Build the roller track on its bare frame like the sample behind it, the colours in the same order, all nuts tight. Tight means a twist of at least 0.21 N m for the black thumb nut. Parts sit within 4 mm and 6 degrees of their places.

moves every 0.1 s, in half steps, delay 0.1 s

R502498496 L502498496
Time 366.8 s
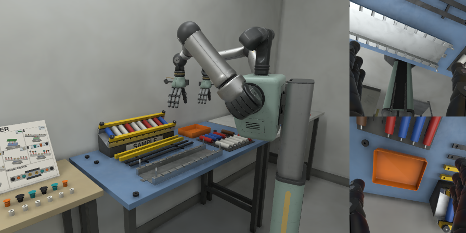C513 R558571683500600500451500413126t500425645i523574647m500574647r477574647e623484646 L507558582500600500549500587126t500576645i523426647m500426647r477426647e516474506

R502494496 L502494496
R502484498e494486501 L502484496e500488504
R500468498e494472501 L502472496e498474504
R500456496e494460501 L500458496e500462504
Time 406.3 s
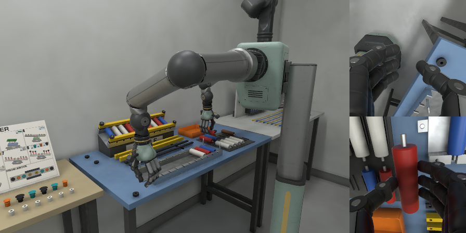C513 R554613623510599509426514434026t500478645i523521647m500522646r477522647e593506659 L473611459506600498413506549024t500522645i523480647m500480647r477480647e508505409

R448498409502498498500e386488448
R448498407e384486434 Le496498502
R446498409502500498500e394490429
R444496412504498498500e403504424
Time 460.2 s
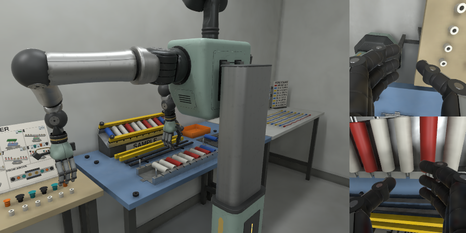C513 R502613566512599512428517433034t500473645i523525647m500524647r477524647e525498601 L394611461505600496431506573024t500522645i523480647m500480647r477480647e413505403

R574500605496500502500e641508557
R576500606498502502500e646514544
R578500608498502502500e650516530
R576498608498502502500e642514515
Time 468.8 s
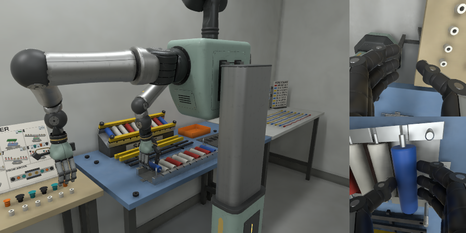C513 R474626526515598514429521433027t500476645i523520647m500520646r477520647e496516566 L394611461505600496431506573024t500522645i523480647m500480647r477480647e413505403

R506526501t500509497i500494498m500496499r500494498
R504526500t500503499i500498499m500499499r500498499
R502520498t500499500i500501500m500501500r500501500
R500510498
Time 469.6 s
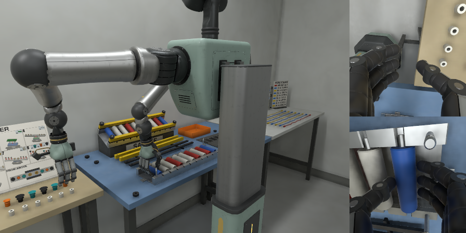C513 R474631525515598514429521433031t500474645i523522647m500522646r477522647e496519565 L394611461505600496431506573024t500522645i523480647m500480647r477480647e413505403

R493438491t500497500i500505500m500504500r500505500
R495444492t500499500m500503500e491460495
R497462494e493462493
R500480496e493480491
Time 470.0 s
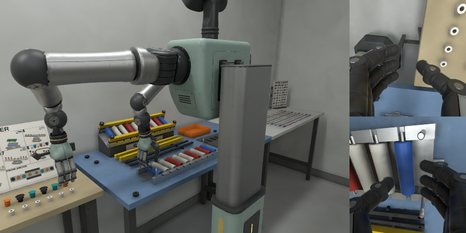C513 R472620524515598514428521433037t500471645i523527647m500526646r477527647e495510565 L394611461505600496431506573024t500522645i523480647m500480647r477480647e413504403

Re495492492
hold
hold
R514490517498492500500t500502500i500497499m500499500r500497499 L512498517
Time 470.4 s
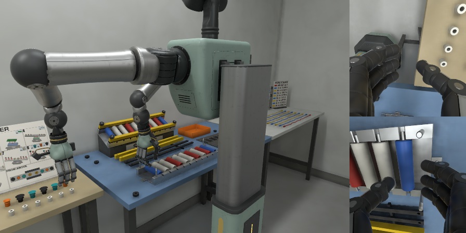C513 R472618523515598514429521433038t500471645i523527647m500527646r477527647e495509565 L394611461505600496431506573024t500522645i523480647m500480647r477480647e413504403

R526480537498484502500t500505500i500494499m500495500r500494499 L522500536
R542482572496472504500r500494500 L539500566
R555490599494462505500t500505500i500495500 L552500591500498500500
R559494612494458505500t500502500i500499500m500499500r500499500 L560502606
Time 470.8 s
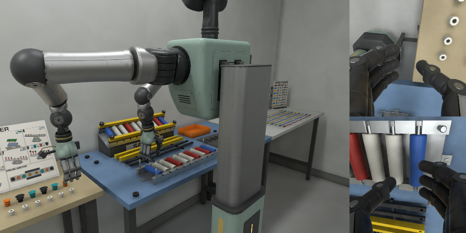C513 R477616534511598515440518422030t500475645i523522646m500523646r477522647e503504579 L400611471505600496431506572024t500522645i523480647m500480647r477480647e408503415

R557496615494456503500t500506498i500497499m500497499r500497499e578462588 L562504608500498500500
R556496609492456503500t500501500i500501500m500501500r500499500e590462585 L562504606
R560496606492456503500t500504499i500498500m500498500r500497500e604472583 L562504604
R562498606494456503500t500507498i500496499m500497499r500496499e622498583 L564504606500498500500
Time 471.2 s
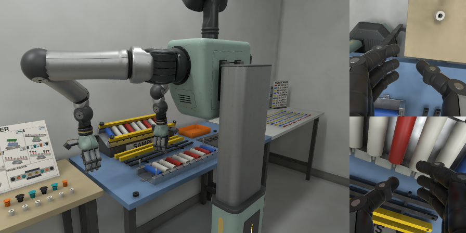C513 R489615559504599512468512406025t500479644i523521646m500521646r477520646e522496599 L412612495505600496430506572024t500522645i523480647m500480647r477480647e401503439

R564500608494456501500t500499500i500501500m500501500r500500501e641522579 L566504609
R565502614492456501500t500498501i500501500m500500501r500502500e650522566 L566502611e508508626
R565504616492456501500i500502501m500501501e650522548 L566500609e520504625
R563496616494454501500r500501500e640522531 L568500607502498502500
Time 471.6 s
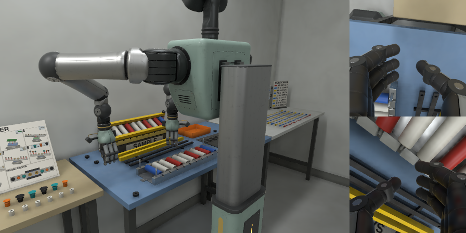C513 R500615580501600507495507400023t500480644i523520646m500521646r477519647e546499611 L423614516505600495430507571024t500522645i523480647m500480647r477480647e402505459

R565494612494454499500e625510517 L567510601
R563494612494454499500e603512505 L559538598500498500500
R561496614494454497500 L551564595
R561500614494456497500 L536564571
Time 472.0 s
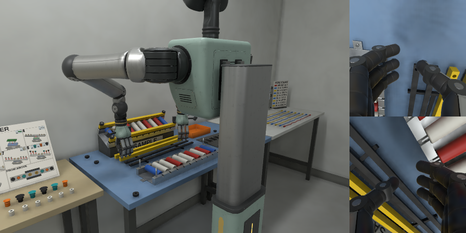C513 R515615608500600501533501405025t500479645i523521647m500521647r477520647e578502616 L438620542504600495429507570024t500522645i523480647m500480647r477480647e412512490

R557504613494456497500e538510498 L521544546
R558532608496456496500 L510524519
R557558600496458496500
R545560578498466496500
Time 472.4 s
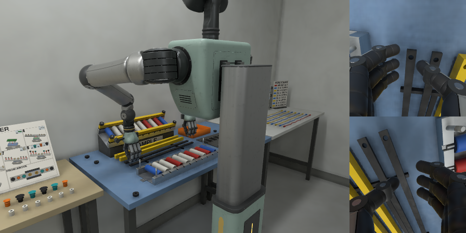C513 R527620633502600496561495421025t500479645i523521647m500521647r477520647e583506615 L443628551504600495429507570024t500522645i523480647m500480647r477480647e417517496

R526544550500476498500e472534503
R511522523e488526499
R504506504
hold
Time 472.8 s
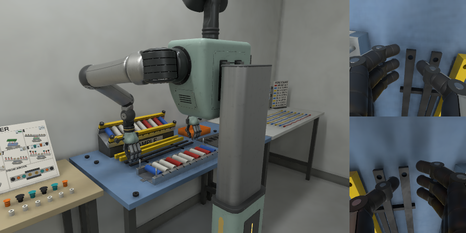C513 R532628643504600495571493430025t500479645i523521647m500521647r477520647e581511615 L443628551504600495429506570024t500522645i523480647m500480647r477480647e416516496

hold
hold
hold
R496498496 L498500496
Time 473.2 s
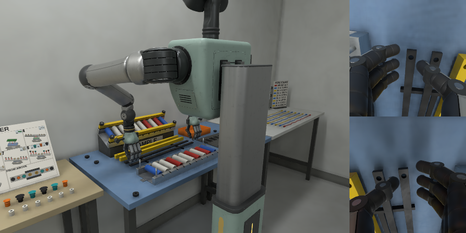C513 R532628643504600496571494430025t500479645i523521647m500521647r477520647e581511615 L443628551504600495429506570024t500522645i523480647m500480647r477480647e416516496

R495496494
R497496494 L498498496
hold
hold
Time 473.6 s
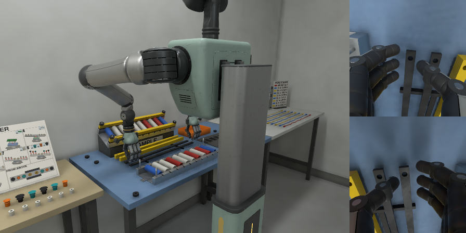C513 R532628642504600496571494430025t500479645i523521647m500521647r477520647e580511615 L442628551504600495429506570024t500522645i523480647m500480647r477480647e416516496

R500498498
R500504498 L500504498
R496520498500498498500 L500520498
R496532496t500502500i500497500m500497500r500497500 L498534498502498500500t500498500i500503500m500503500r500503500
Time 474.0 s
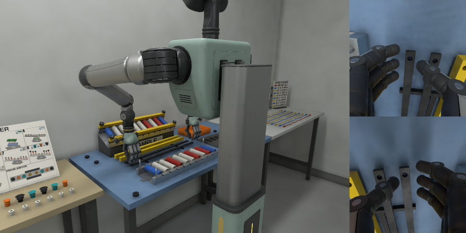C513 R531630643505600496571494430025t500479645i523521647m500521647r477520647e579512615 L442630551504600495429506570024t500522645i523480647m500480647r477480647e417518496

R496536496t500504500i500495500m500495500r500495500 L496538498t500495500i500505500m500505500r500505500
R498528496m500495500r500495500 L498532498
R500516496t500504500i500495500m500495500r500495500 L502518498t500496500i500505500m500505500r500505500
Rt500499500i500495500m500495500r500495500 L502504498t500496500i500505500m500505500r500505500
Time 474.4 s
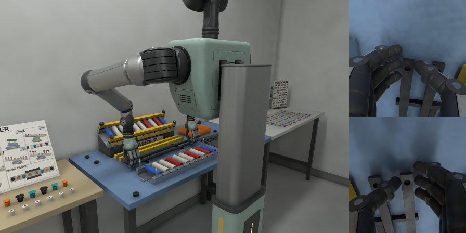C513 R531637642505600495572493431017t500482645i523516647m500516647r477516647e576516615 L442637551504600496428506569016t500518645i523485647m500484647r477484647e418522497

Ri500495500m500495500r500499500 Lt500501500i500505500m500501500r500501500
Ri500495500m500500499 Li500505500
Ri500495500m500501500 Li500505500m500499500r500499500
Ri500495500 L500500498i500505500
